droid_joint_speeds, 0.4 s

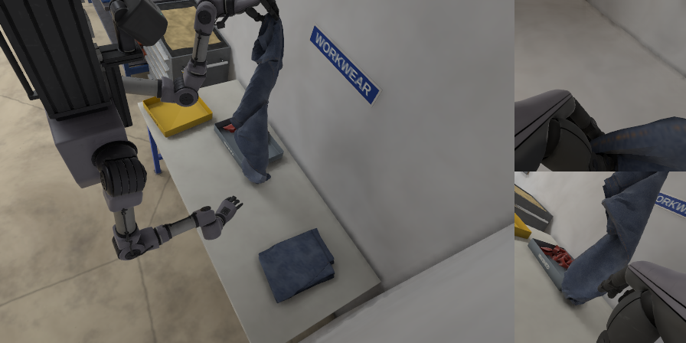R joints -15 7 102 55 -40 -57, 427 -192 1052, 35 24 -91, 75 51 42, 96, tips 15 -12 123, 26 103 125, 5 106 125, -16 106 122, -40 102 103. L joints 72 -17 99 18 -71 -8, 656 47 1842, 76 -49 -42, -36 23 -91, 3, tips 14 -32 124, 21 -50 126, 5 -50 127, -11 -46 121, -28 -48 109. Torso joints 793. Base. Camera 16 -784 2415, 39 43 -81, 86 -49 16

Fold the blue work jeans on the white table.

[0.00, 0.00, 0.00, 0.00, 0.00, 0.00, 0.00, 0.000, 0.000, 0.000, 0.000, 0.000, 0.000, 0.000, 0.000, 0.000, 0.000, 0.000, 0.000, 0.000, 0.000, 0.000, 0.00, 0.00, 0.00, 0.00, 0.00, 0.00, 1.00, 0.000, 0.000, 0.000, 0.000, 0.000, 0.000, 0.000, 0.000, 0.000, 0.000, 0.000, 0.000, 0.000, 0.000, 0.000, 0.000, 0.000, 0.000, 0.000]
